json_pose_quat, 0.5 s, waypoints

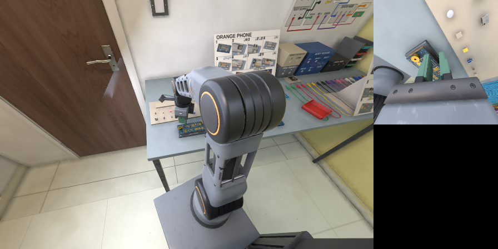R 408 -58 51, 0 0 -100, 79 -62 0, 18. Base. Head -27 51. Camera 8 131 545, 56 -29 -77, -46 -89 0
{"arm": {"position": [0.408, -0.058, 0.051], "rotation": [0.001, 0.900, 0.437, 0.000], "gripper": 0.018}, "base": [0.000, 0.000, 0.000], "head": [-0.478, 0.882]}

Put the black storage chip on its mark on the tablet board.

{"arm": {"position": [0.495, 0.031, 0.053], "rotation": [-0.002, 0.999, -0.033, 0.001], "gripper": 0.021}, "head": [-0.476, 0.880]}
